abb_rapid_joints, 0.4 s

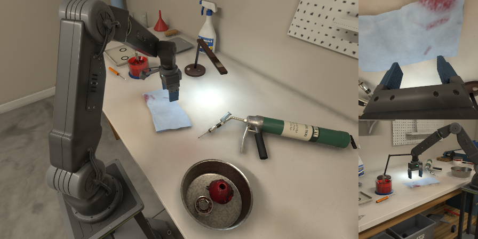R joints -36 32 96 0 52 -129, 401 232 50, 0 -1 -100, 26 97 -1, 79. Camera 75 -297 530, 39 57 -72, 81 -59 -2
MoveAbsJ [-36.1,31.7,96.2,-0.2,52.5,-128.9], vmax, fine, tool0;
g_MoveTo 79.4;

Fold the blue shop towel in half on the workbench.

MoveAbsJ [-41.6,42.4,81.6,0.1,56.1,-125.9], vmax, fine, tool0;
g_MoveTo 21.4;
